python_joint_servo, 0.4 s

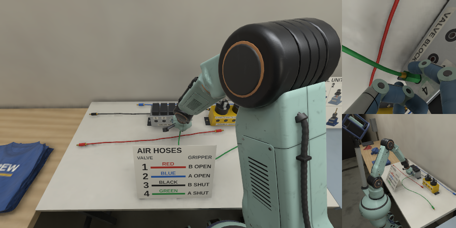R joints -8 23 120 -41 12 59, 494 40 58, 37 -7 -93, 90 -19 38, 34, tips 0 28 100, 21 12 144, -20 11 144. Torso joints 281. Base. Camera 49 193 670, 66 -15 -74, -22 -98 0
arm.servo_j([-0.136, 0.399, 2.087, -0.724, 0.203, 1.028])
arm.gripper.move(0.034)
arm.move_thumb(0.000, 0.028, 0.100)
arm.move_index(0.021, 0.012, 0.144)
arm.move_middle(-0.020, 0.011, 0.144)
torso.move(0.281)
base.move(0.000, 0.000, 0.000)

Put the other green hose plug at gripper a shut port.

arm.servo_j([-0.136, 0.394, 2.087, -0.710, 0.206, 1.014])
arm.gripper.move(0.037)
arm.move_thumb(0.000, 0.028, 0.102)
arm.move_index(0.023, 0.013, 0.147)
arm.move_middle(-0.023, 0.013, 0.147)
